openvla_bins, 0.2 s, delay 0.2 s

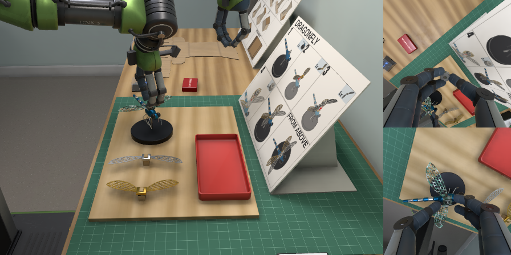R -106 -73 899, -1 84 55, 53 47 -71, 24, tips 0 -21 144, 12 21 146, -12 21 146. L 108 -235 973, 0 84 55, 75 36 -55, 5, tips 0 11 144, 12 -13 146, -12 -9 145. Base. Camera 544, 0 -84 -54

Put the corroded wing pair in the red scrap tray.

128 131 130 128 128 128 55 128 128 128 128 128 128 128 128 128 128 128 128 128 128 128 1 128 128 128 128 128 128 128 128 128 128 128 128
